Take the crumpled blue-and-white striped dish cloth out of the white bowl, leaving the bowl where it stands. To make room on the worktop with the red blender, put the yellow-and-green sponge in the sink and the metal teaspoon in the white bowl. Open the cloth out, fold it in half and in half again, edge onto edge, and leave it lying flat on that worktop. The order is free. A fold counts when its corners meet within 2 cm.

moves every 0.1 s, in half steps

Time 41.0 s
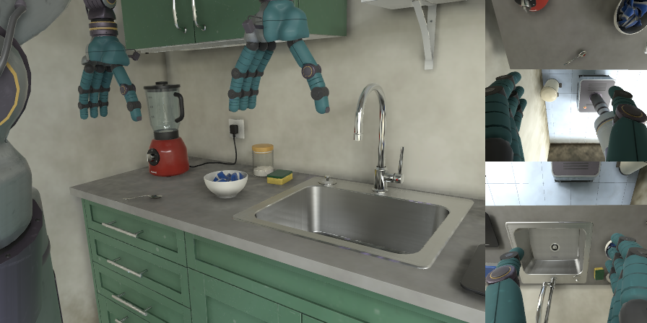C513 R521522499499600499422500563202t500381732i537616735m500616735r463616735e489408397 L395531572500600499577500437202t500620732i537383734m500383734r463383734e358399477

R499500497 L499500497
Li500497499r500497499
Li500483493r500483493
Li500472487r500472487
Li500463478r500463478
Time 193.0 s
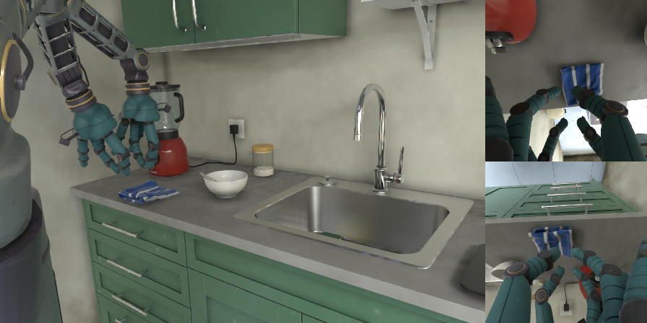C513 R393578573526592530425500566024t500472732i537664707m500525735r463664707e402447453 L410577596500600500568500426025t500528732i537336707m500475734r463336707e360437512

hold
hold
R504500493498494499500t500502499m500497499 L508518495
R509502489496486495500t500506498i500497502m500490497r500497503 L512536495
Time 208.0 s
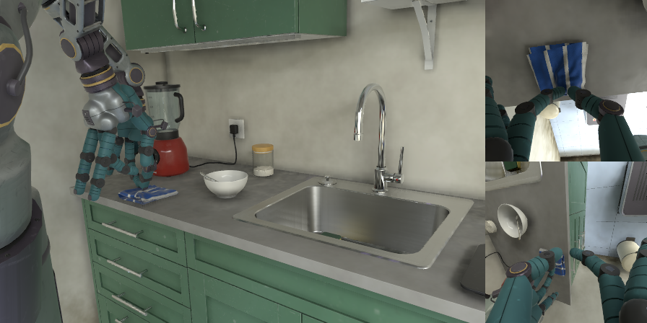C513 R424561519521593529438535430016t500477732i537665706m500521735r463664707e443406423 L410590572500600500568500426001t500517731i537338708m500488733r463340710e360428506

R526462429 L494522494t500500501i500499499m500498501r500496496
R521472445 L496520495r500496496
R513484466494502499500 L495518497t500503502
L494518499
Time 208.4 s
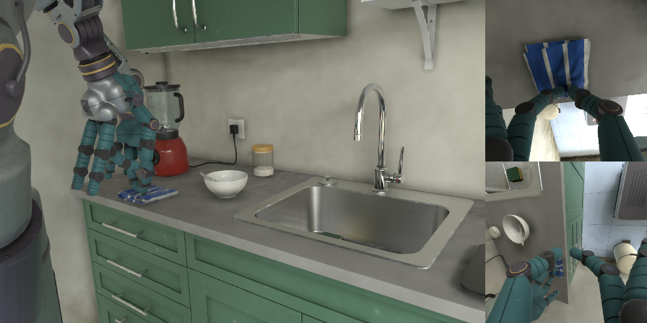C513 R428555509521594528438535430016t500477732i537665706m500521735r463664707e447399412 L409594572500600500568500426005t500518732i537337707m500485734r463336707e360430508

L494516499i500499499m500499501
L495516497
L498512496
R500500496
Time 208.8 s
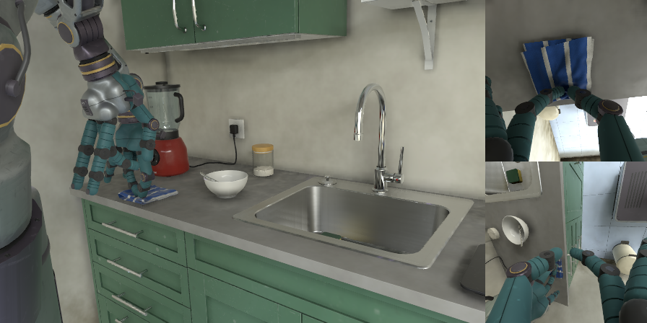C513 R428556509522594526438534429016t500477732i537665706m500521735r463664707e448400413 L409597572500600500568500426006t500518732i537336707m500484735r463336707e360432509

hold
L499500497
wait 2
L500484496t500503500m500498500
L500466496t500509500m500492500e490484489
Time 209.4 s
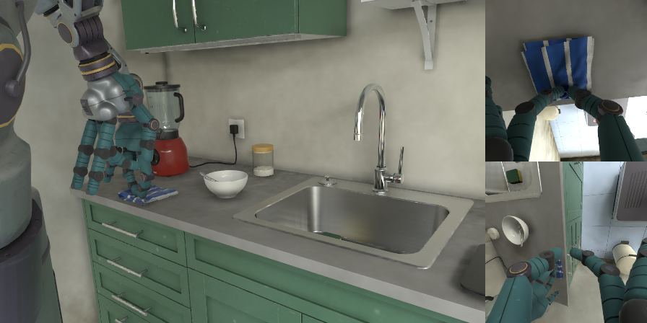C513 R428556509522594526438534429016t500477732i537665706m500521735r463664707e448400413 L408596572500600500568500426007t500519732i537336707m500484735r463336707e360431508

L498450496502500501500t500514500m500487500e486476485
L490444494t500515500m500485500
L483432490t500510500m500490500
L470420487
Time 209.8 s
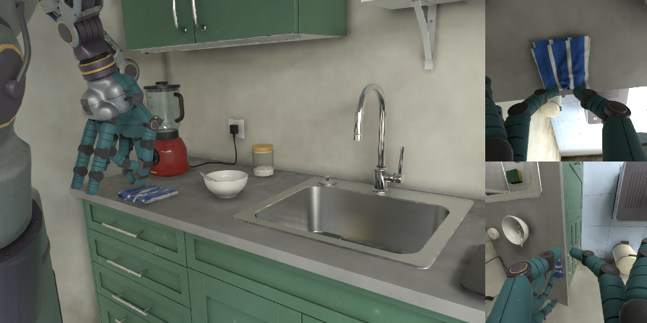C513 R428556509522594526438534429016t500477732i537665706m500521735r463664707e448400413 L406584571500600502568501427036t500533732i537336706m500469735r463336707e356423503

L465414484497500501500
L463414485
L464418483
L467424485
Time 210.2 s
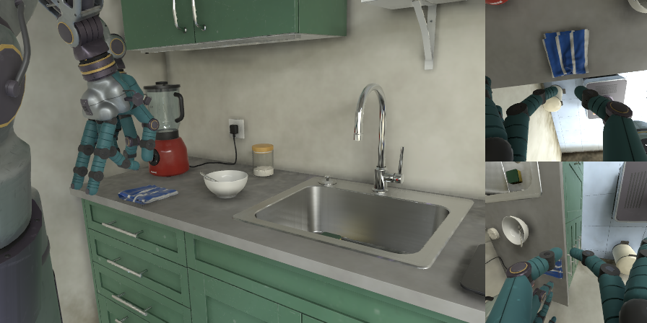C513 R428556509522594526438534429016t500477732i537665706m500521735r463664707e448400413 L399565568500600502568501427039t500535732i537336706m500467735r463336707e348412493

L472438488
L480458491
L492480493
hold
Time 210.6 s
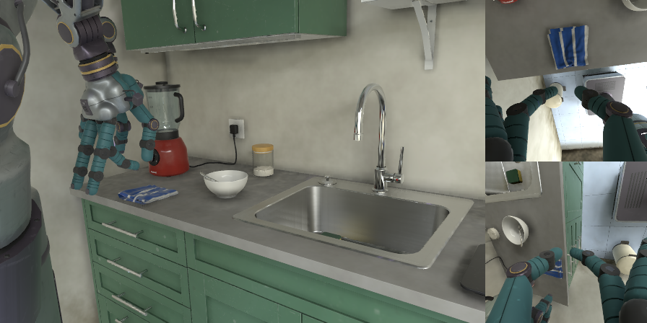C513 R428556509522594526438534429016t500477732i537665706m500521735r463664707e448400413 L394555566500600501568501427039t500535732i537336706m500467735r463336707e344407487

hold
L499502497
hold
hold
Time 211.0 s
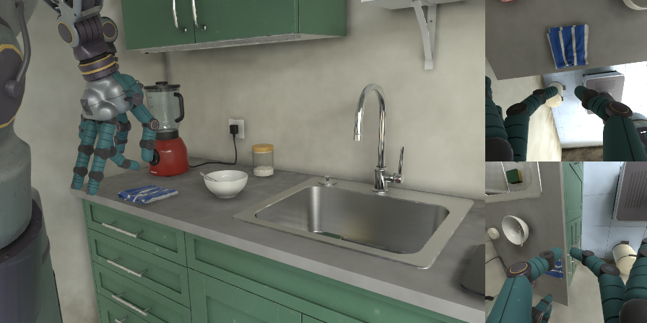C513 R428556509522594526438534429016t500477732i537665706m500521735r463664707e448400413 L394556566499600500568501426039t500535732i537336706m500467735r463336707e344407488

hold
hold
hold
hold
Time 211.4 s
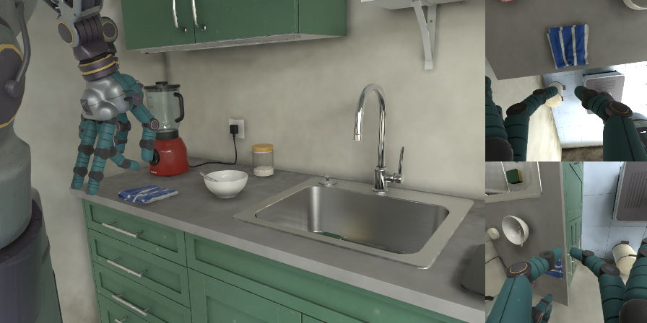C513 R428556509522594526438534429016t500477732i537665706m500521735r463664707e448400413 L394556566499600500568501427039t500535732i537336706m500467735r463336707e344407488

hold
hold
hold
hold
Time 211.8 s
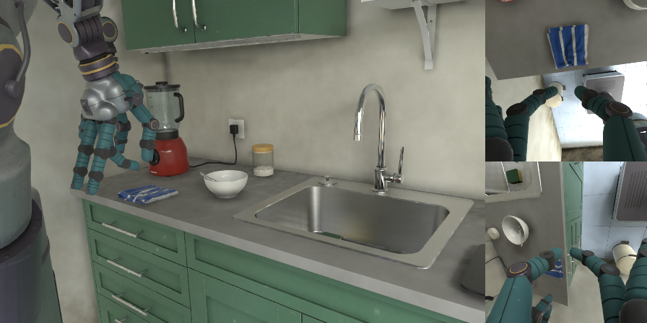C513 R428556509522594526438534429016t500477732i537665706m500521735r463664707e448400413 L394556566499600500568501426039t500535732i537336706m500467735r463336707e344407488

done
